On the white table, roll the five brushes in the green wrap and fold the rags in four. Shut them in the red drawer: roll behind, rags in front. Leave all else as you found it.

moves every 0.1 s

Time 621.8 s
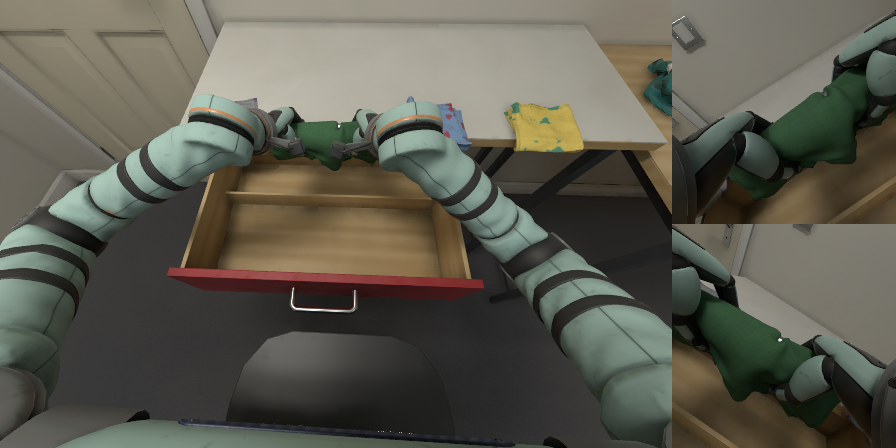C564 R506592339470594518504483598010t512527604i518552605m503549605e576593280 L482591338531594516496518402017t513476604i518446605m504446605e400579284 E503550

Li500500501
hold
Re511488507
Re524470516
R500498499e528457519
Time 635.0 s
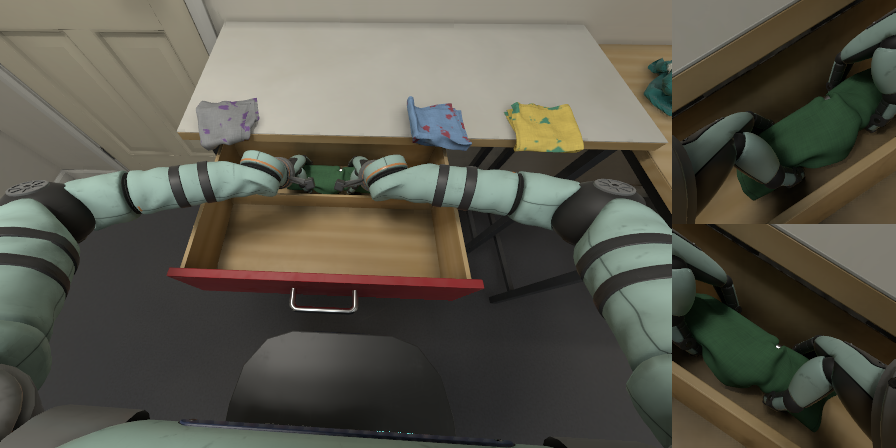C564 R507631345469595505504496600036t512515604i518564605m503564605e586573289 L482630344531595503496504400036t512485604i518436605m504436605e401572289 E503550

Rt501496500i500503500m500503500 Lt500504500i500497500m500497500
Lm500497500
hold
Rt500499500
Rt500497500i500504500m500504500 Lt500504500i500496500m500496500
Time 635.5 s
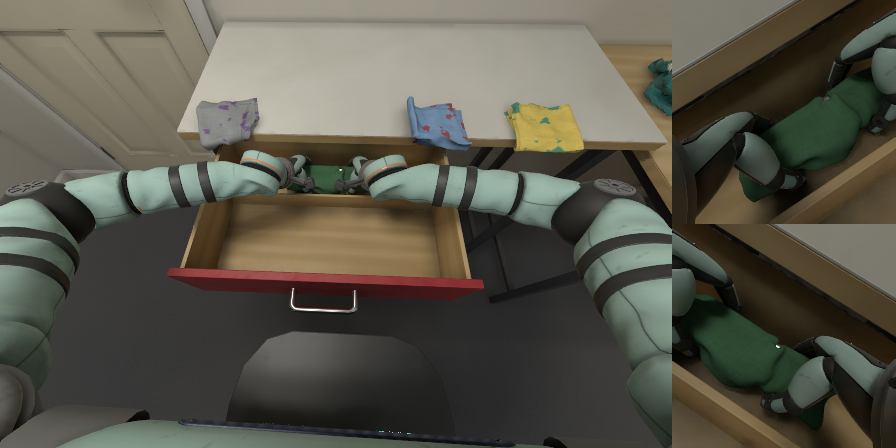C564 R507631345469595505504496600042t513512604i518567605m503567605e586573289 L482630344531595503496504400043t512488604i518433605m504433605e401572289 E503550

hold
hold
Lm500499500
Rt500496500i500503500m500503500 Lt501503500i500497500m500497500
Ri500503500 Lm500497500
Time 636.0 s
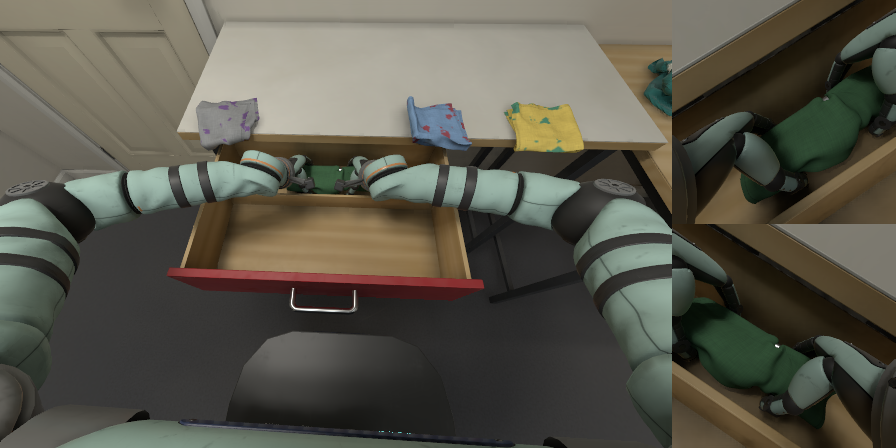C564 R507631345469595505504496600051t513508604i518571605m503571605e586573289 L482630344531595503496504400052t512493604i518429605m503429605e401572289 E503550

hold
hold
Rt500496500i500504500m500504500 Lt500504500i499496500m500496500
hold
hold
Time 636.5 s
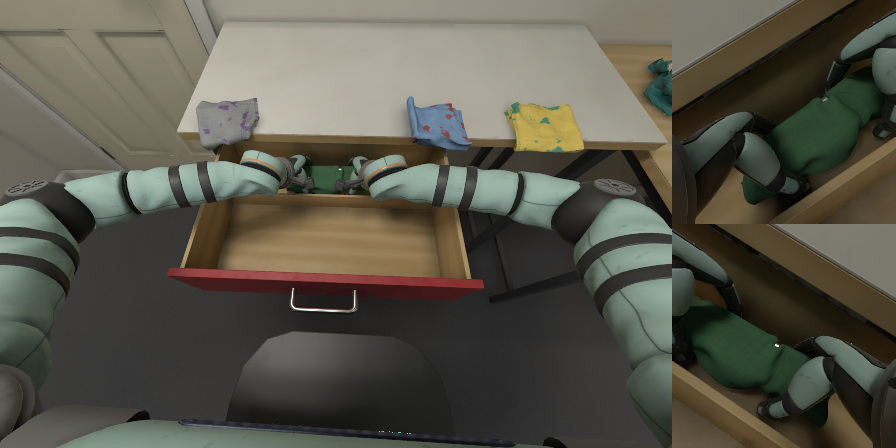C564 R507631345469595505504496600060t513503604i518576605m503576605e586573289 L482630344531595503496504400060t513497604i517424605m503424605e401572289 E503550

Li500499500
Rt500496500i500503500m500504500 Lt500504500i500497500m500497500
Ri500503500 Lm500497500
hold
hold
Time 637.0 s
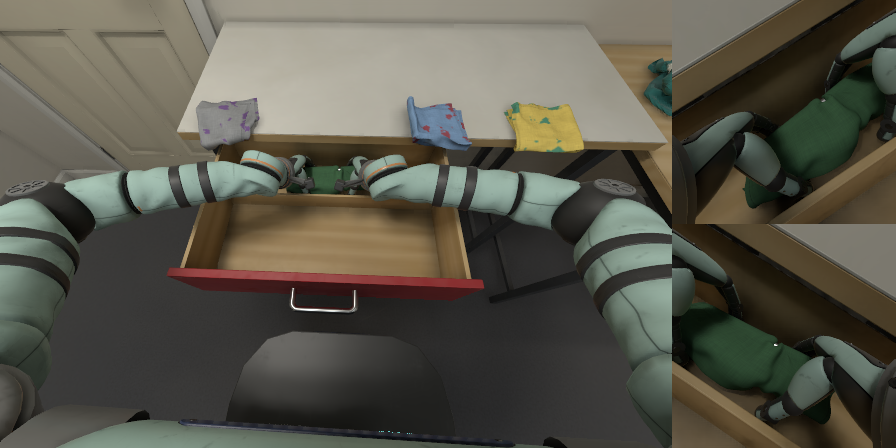C564 R507631345469595505504496600068t513499604i518579605m503580605e586573289 L482630344531595503496504400068t513501604i517421605m503421605e401572289 E503550

hold
hold
hold
hold
hold
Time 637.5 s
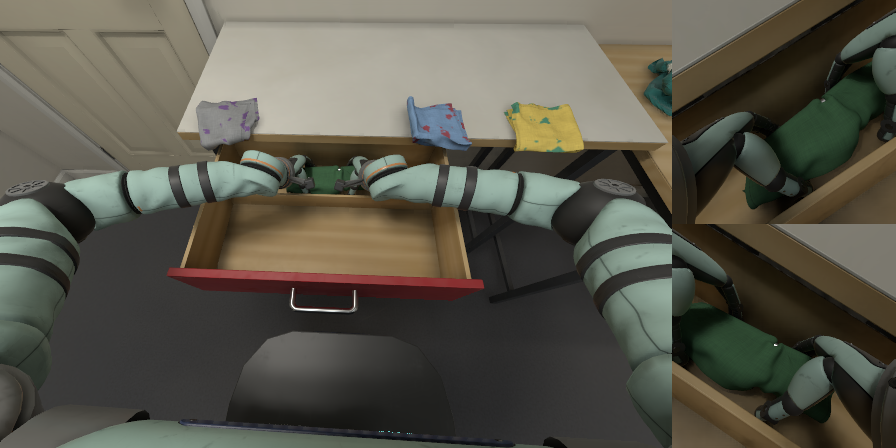C564 R507631345469595505504496600068t513499604i518579605m503580605e586573289 L482630344531595503496504400068t513501604i517421605m503421605e401572289 E503550

hold
hold
R500494498503500500500t500501500i500499500m501499500e501497501 L501494498503500500500t500499500m500501500
R500489497506500500500t500502500m501498500 L501489497506500500500
R500487497507500500500t500505501i500497501 L501487497507500500500t500494500i500503500m500502500e497498499
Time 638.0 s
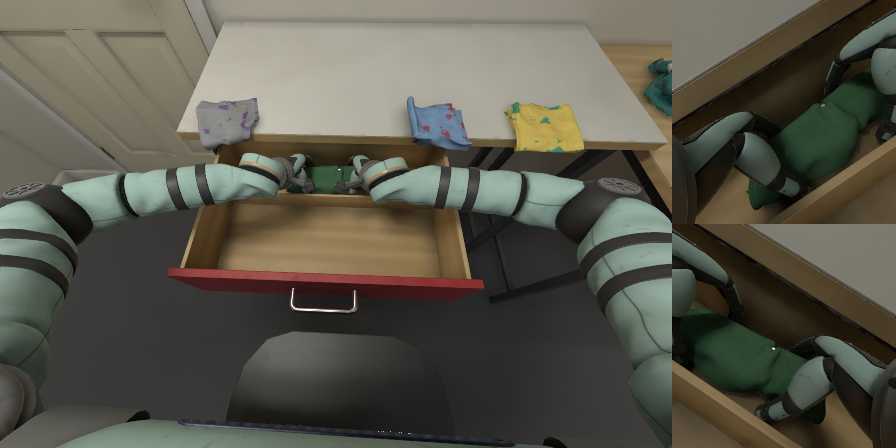C564 R507628345469595510504491599066t513500604i518578605m504579605e587573289 L482627344531595508496510401067t513500604i517421605m503421605e400572288 E503550

R501487497507500500500t500502500i500498500m500498500 L501487497507500500500t500497500i500502500m500502500
R501488495506500500500t500505500i500497500 L500488496506500500500t500494500i500504500m500502500
R500489493506500500500t500514500i499492500m500496500 L500488495506500500500t501483500i500511501m500507500
R500489493506500500500t500503500i500498500m500495500 L500488494506500499500t500497500i500504500m500504500
R500488493505500500500t500503500i500498500m500498500 L499489493505500499500t500492500i500506500m500504500
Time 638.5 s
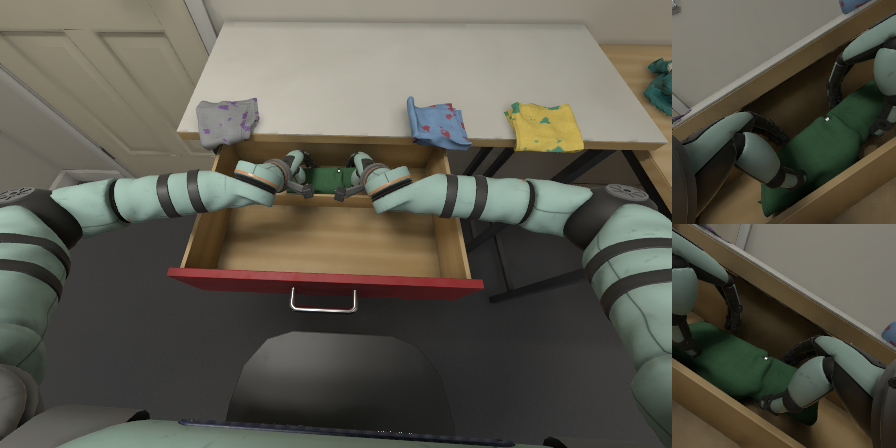C564 R507622343469593521504479598051t513509605i518572606m504574605e589574287 L482621342531593519496521402048t513489605i517430606m503427605e397572286 E503550

R500488492504500499500t501511498i500491499m500494499 L499488492504500500500t499505500i500499499
R499488492t500498500i500501500m499500500 L500487491t500503500m500502500
R498487492501500500500t500505500i500497500m500496500e501495502 L500487490501500500500i500499500
R498487491t499494500i500503500m500499500 L500486490501500500500
R499485490t500496500 L501484490
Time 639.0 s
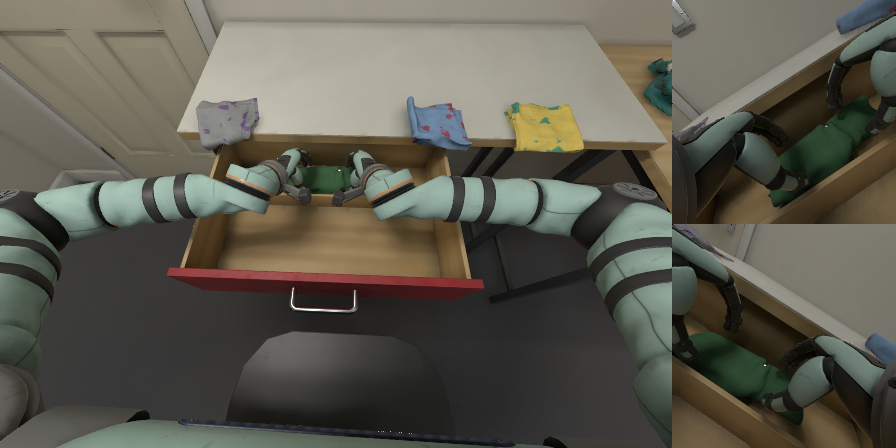C564 R506616338470592524504476597046t513511605i518570606m504570605e590573287 L482615338531592522497525403050t513492605i517429605m503429605e395571285 E503550

R500481490 L501481490
R500479491 L500479490e497489503
R499478491501500500500 L500478490e497488503
R500474491502500500500 L501475490502500500500e497489502
R502469492504500500500 L502470490504500500500e498489502
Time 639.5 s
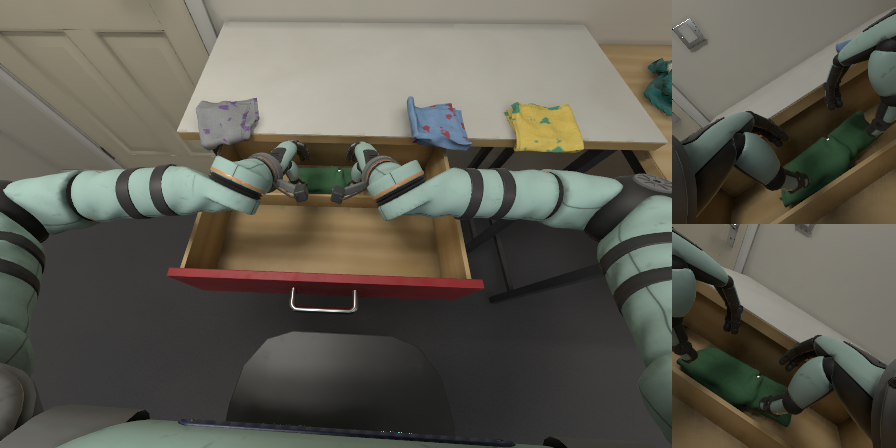C564 R506603334470592526504474596050t513508605i518571605m504570605e592569288 L482603333531592524497527404050t513492605i517429605m503429605e393566285 E503550

R501466491505500500500 L500468490504500500500e497488502
R499468491504500500500 L499471491504500500500e496488502
R499481495 L499482495
L500493498501500500500
hold
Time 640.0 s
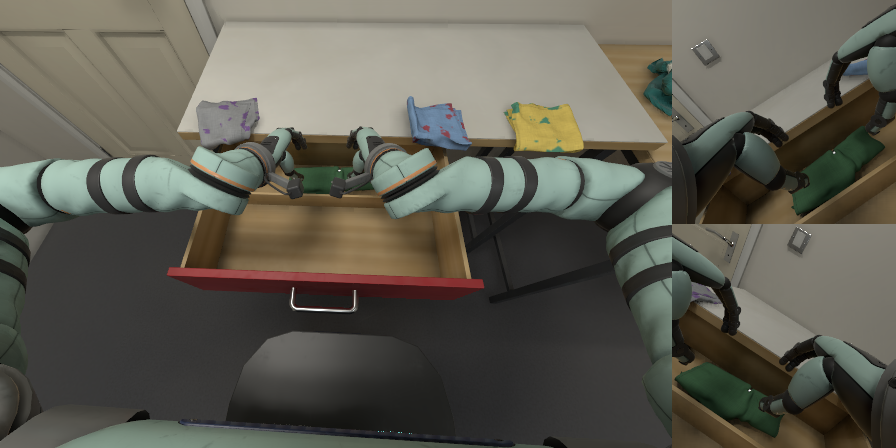C564 R506593332470590530504470595050t513508605i518571605m504570605e592565289 L481593330532590529497531405050t513492605i517429605m503429605e392561286 E503550

hold
hold
R501498499 L500498500
R501498501 L500498502 B498500500
R500499502 L501498503 B496500500
R500498503 L501498502 B495500500
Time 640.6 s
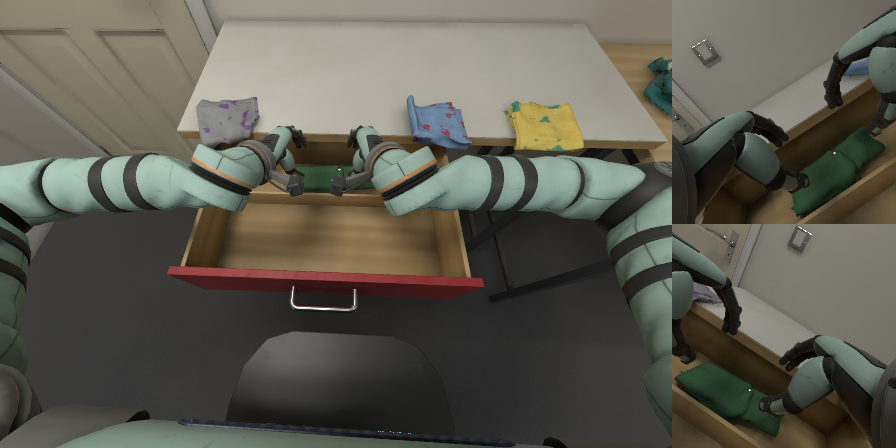C564 R506593333470591530504470595050t513508605i518571605m504570605e592565289 L482593331532590529497531405050t513492605i517429605m503429605e392561286 E503550

R501498504 L501498504 B494500500
R501498506 L501498506 B493500500
R500498508 L501499507 B492500500
R501499509e499495502 L500499509 B490500500
R501499509501500500500e499495502 L500498510 B489500500
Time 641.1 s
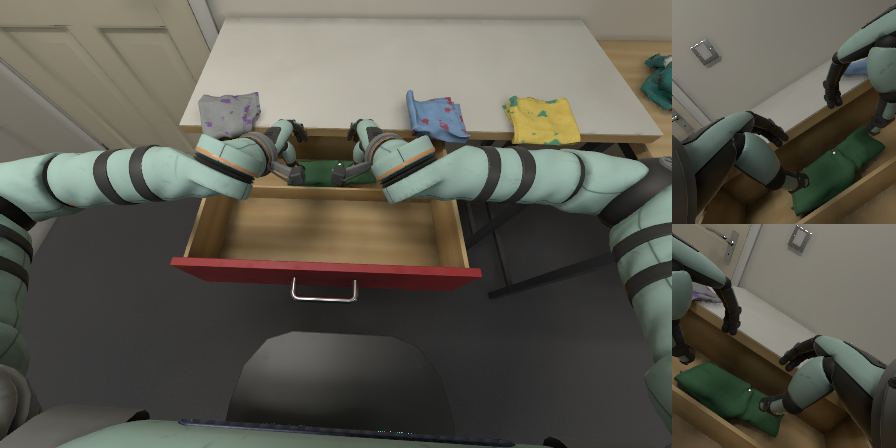C564 R506593337470591530504470595050t513508605i518571605m504570605e592563290 L482593336532591528497531405050t513492605i517429605m503429605e392561287 E503550

R501497509 L501497510 B488500500
R501498511 L501498511 B487500500
R501498512 L501499512 B487500500
R501498513 L501499512 B486500500
R501499514 L501498513 B485500500
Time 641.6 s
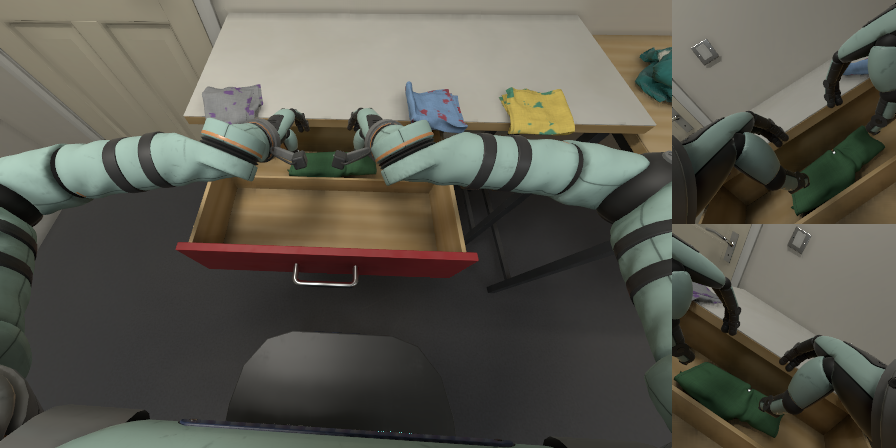C564 R507593345470590530504469595050t513508605i518571605m504570605e592562291 L482593343532591528497531405050t513492605i517429605m503429605e394560289 E503550

R501498513 L501497514 B484500500
R501497514 L501498514 B484500500
R501498514 L501499514 B484500500
R501499515e496495503 L501499515 B483500499
R501499515 L501498515 B483500499
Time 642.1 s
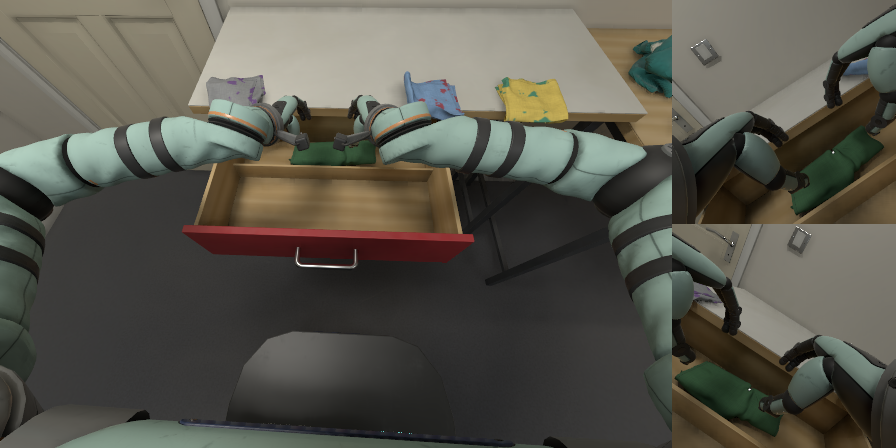C564 R507593353470590530504469595050t513508605i518571605m504570605e590560293 L483593352532591528497531405050t513492605i517429605m503429605e397560291 E503550

R501497515 L501497515e506496505 B484500500
R501498515 L501498515e506496506 B484500500
R501499515 L500499515 B484500500
R501498514 L501498514 B484500500
R501497513 L501497513 B484500500
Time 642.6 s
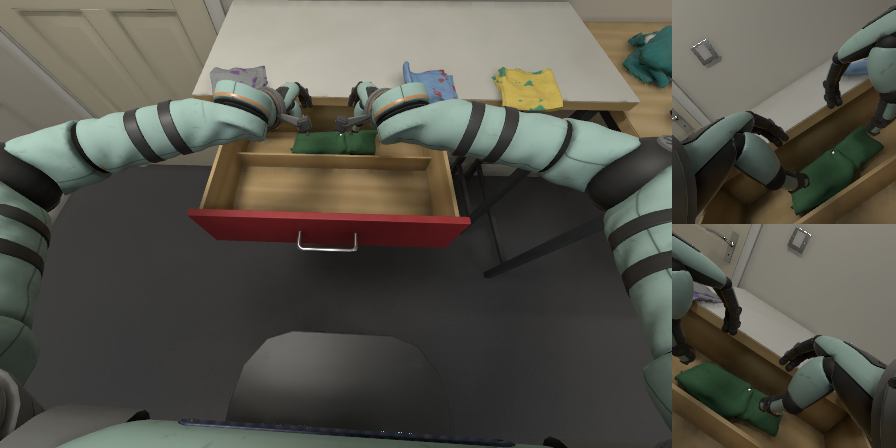C564 R507593362470590530504469595050t513508605i518571605m504570605e588559294 L483593360532591528497531405050t513492605i517429605m503429605e400558293 E503550

R501498512 L501498512 B485500500
R501498512 L501498512 B486500500
R501498512 L501499512 B487500500
R501499511 L501499511 B488500500
R501499510 L500498510 B489500500
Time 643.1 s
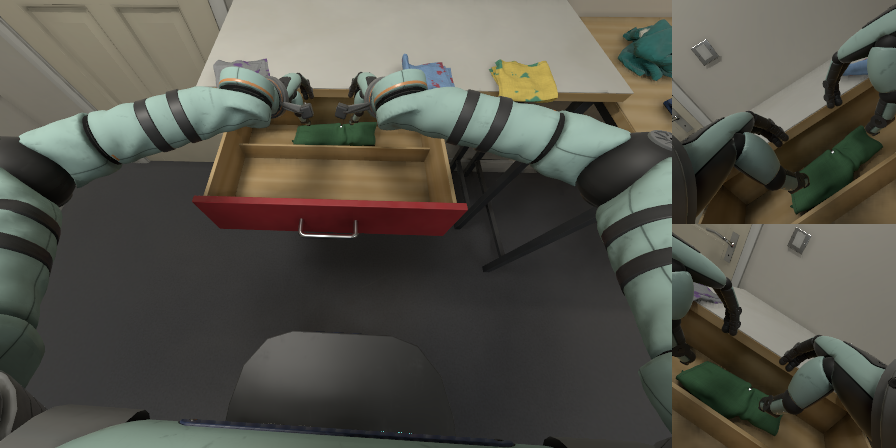C564 R508593369470590530504469595050t513508605i518571605m504570605e585558295 L483593367532591528497531405050t513492605i517429605m503429605e403558295 E503550

R501498509 L500498509 B489500500
R500497507 L501498507 B490500500
R500498506 L501498506 B492500500
R501499505 L501498505 B494500500
R501499505e496496502 L500499505 B495500500
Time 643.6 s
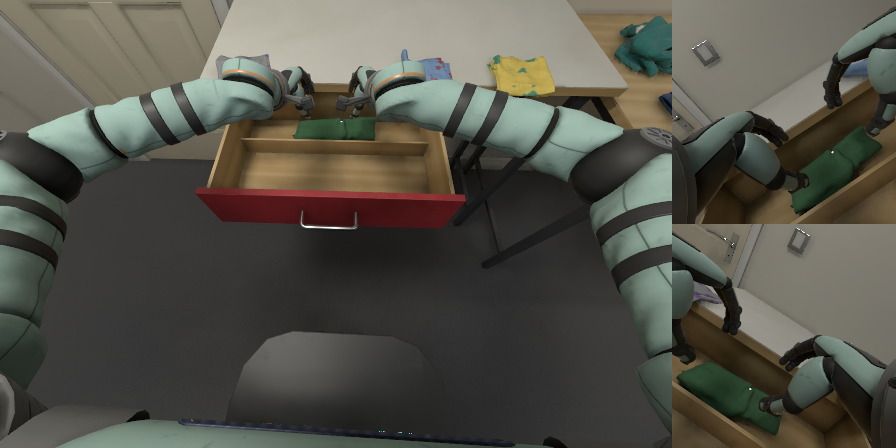C564 R508593373470590531504469595050t513508605i518571605m504570605e583558296 L483593372532590529497531405050t513492605i517429605m503429605e405558297 E503550

R501498503 L500499503 B496500500
R501498501 L500498501 B497500500
hold
hold
hold
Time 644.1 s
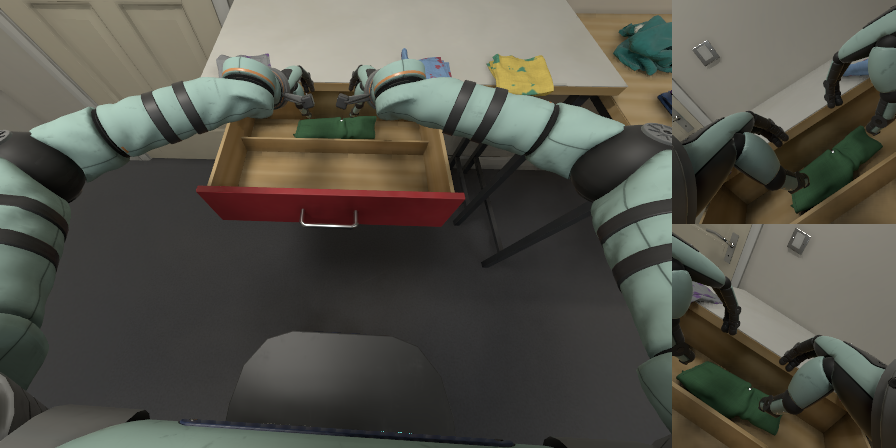C564 R508593374470590531504469595050t513508605i518571605m504570605e583557296 L483593373532590529497531405050t513492605i517429605m503429605e406558296 E503550

R515497497504501497500 L486498498504499503500
R531496494508503494500 L471496496508497506500
R535496492509503493500 L466494496510497506500
R535496493509503493500 L466493497510497506500
R536496495508503492500e522498488 L467494497509497507500
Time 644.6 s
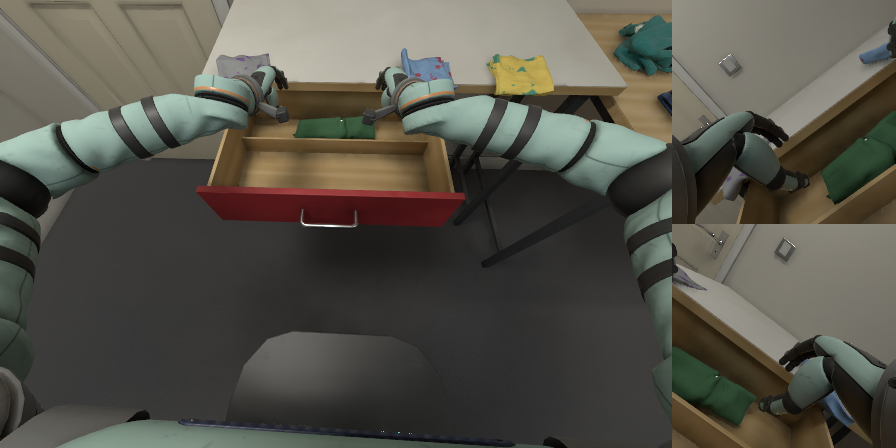C564 R525592372482588545504455589050t513508605i518571605m504570605e593558291 L467591372521588544497545411050t513492605i517429605m503429605e396559290 E503550

R537496497508503492500e521497488 L468496497509497507500
R534498499510504494500e518503488 L470498498510496506500
R530502500511504495500e514508489 L472501500511496505500
R529503500511504495500 L473503503512496504500
R530503500511504494500 L472504504512496504500e492509488
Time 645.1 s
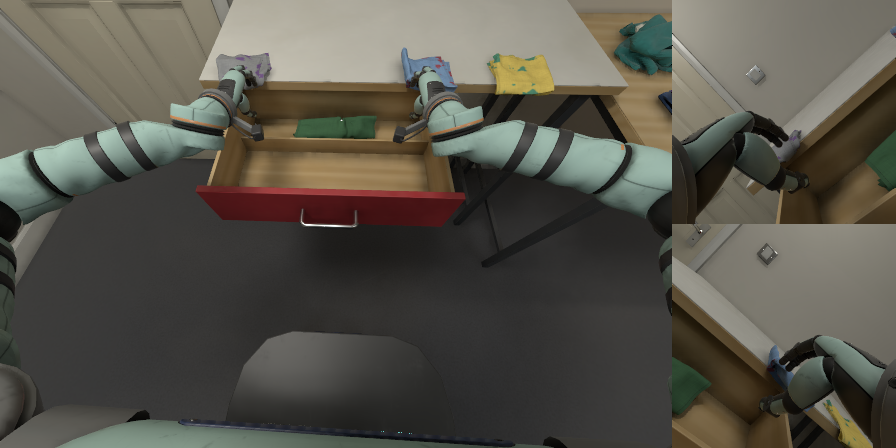C564 R543592373495579562504439579050t513508605i518571605m504570605e604560284 L451592373509578561498562421050t513492605i517430605m503429605e388561282 E503550

R531502501511504494500 L472504503512496505500e493508489
R529501501511503495500 L474504502511497504500
R517501500507502497500 L484503501507498503500
R506499499
hold
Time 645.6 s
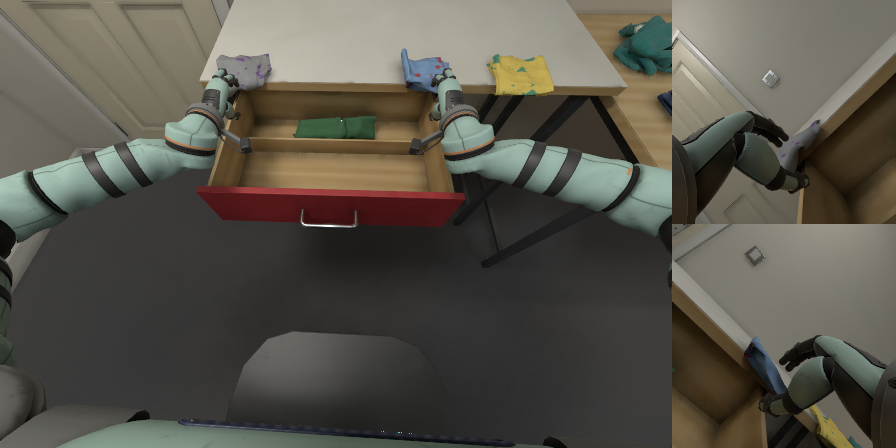C564 R553592374503570571503429570050t513508605i518571605m504570605e608563279 L441594375502570571497571430050t513492605i517430605m503429605e385565278 E503550

L500498499
R500499500t500497500i500503500m500503500 L500498500t500503500i500497500m500497500
R500501507502500500500 L500500507502500499500
R501503515505500500500 L500502514505500499500
R501504518506500500500t500496500i500504500m500504500 L500504518506500500500t500504500i500496500m500496500
R500504517505500500500 L501503517505500500500
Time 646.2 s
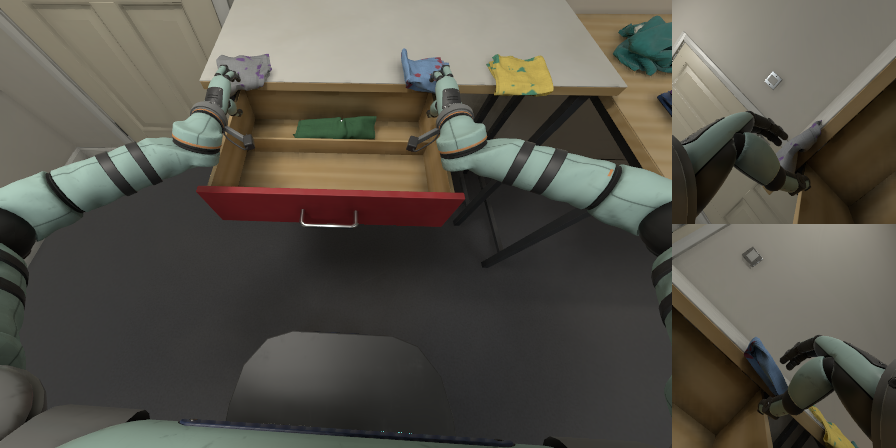C564 R553594379503566575503425566056t513505605i518574606m503574605e605566281 L441595381502566575498575434057t513495605i517426606m503426605e388568280 E503550

R501502515503500500500t500497500e488502509 L501501515503500500500
R502499513502500500500 L500499513
R501497512 L500498511501500500500
R502498513 L501497511e509499509
R501499514 L501498512e510498510
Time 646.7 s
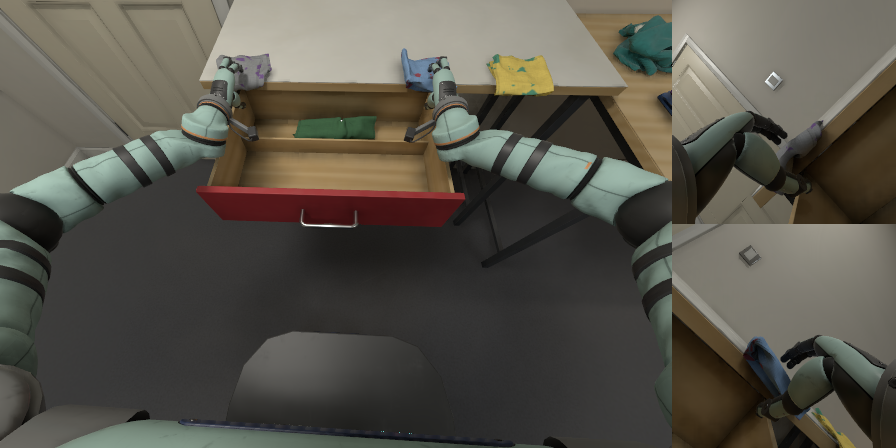C564 R554595388503564577503423564061t513502605i518577606m503576605e600566284 L442596389503564577498577436062t513498605i517424606m503423605e393570283 E503550

R501500513t500502500i500498500m500498501 L501498511t500498500i500502500m500503500
R501500508t500503500m500498500 L500499507t500497500m500502500
R500501502t501512500i500493500m500495500 L500501502t500488500i500507500m500504500
R501501499t500503500i500497500 L500501500t500497500i500503500m500504500
R501502499t500505500i500496500 L500501500t500494500i500504500
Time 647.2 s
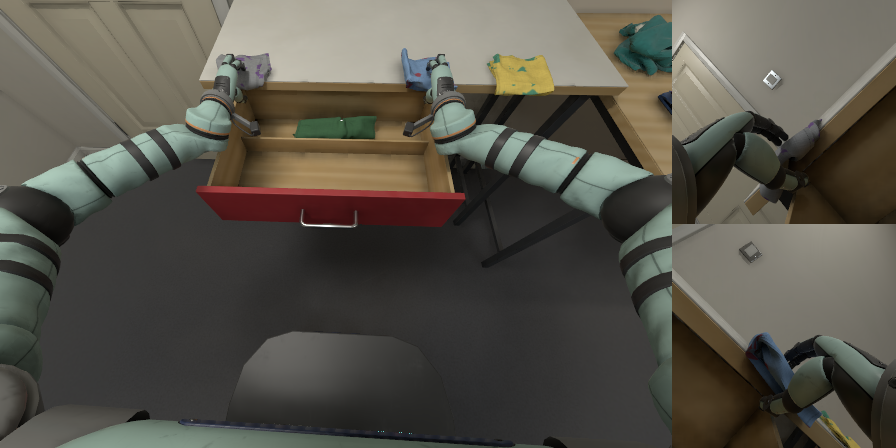C564 R554596392503564577503423564049t513510605i518571606m503572605e597567286 L442597393503564577498577436050t513490605i517429606m503427605e395570285 E503550

R500503500t500515498i500489499m500493499 L501502500t501484498i500512499m500508499
R499504500t500503500i500496500m500495500 L501502500t500497500i500504500m500504500
R499504500t500499500i500499500m500498500 L500502500m500502500
R500502500t500496500i500501500m500499500 L500501500t499505500i500498500m500502500
R500500496m500499500 L500500499m500502500
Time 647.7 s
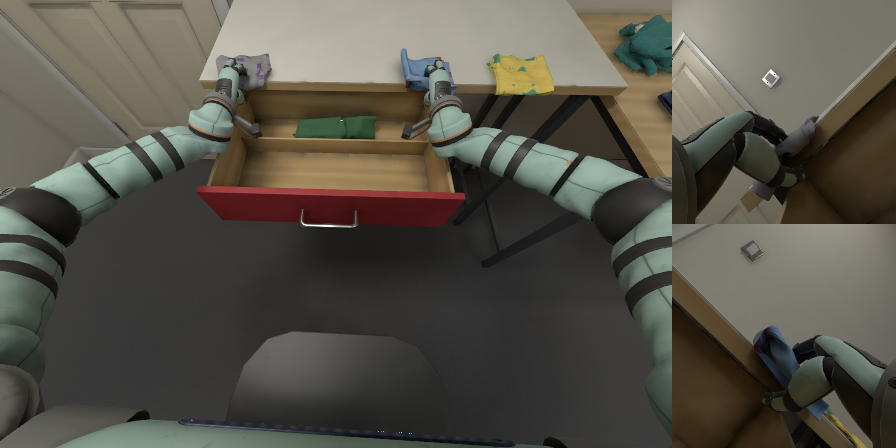C564 R554599393503564577503423564041t513513605i518567605m504567605e596568286 L442598393503564577498577436041t513486605i517434605m503433605e396571286 E503550

R500498491 L500499498
R500497490 L500499497
R500497491e503498499
R500498494 L501499498
hold
